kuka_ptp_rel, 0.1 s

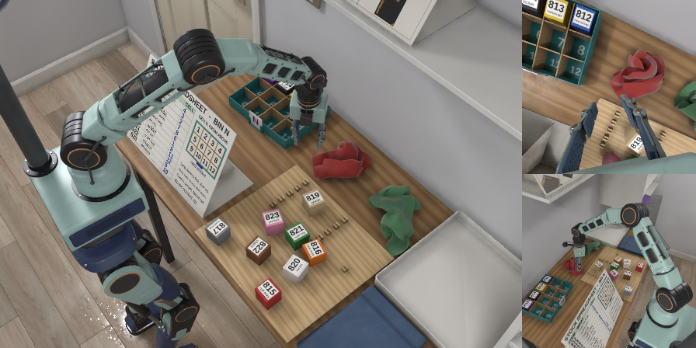R joints 28 50 21 85 -18 47 -45, 598 -124 931, 5 4 -100, 68 -73 0, 53. Torso joints 429. Base. Camera -92 -991 2251, 31 51 -80, 83 -56 -4

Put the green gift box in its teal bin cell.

PTP_REL {A1 2.68, A2 -0.81, A3 0.78, A4 1.91, A5 -0.91, A6 -0.30, A7 -4.78}
GRIP(53.9)
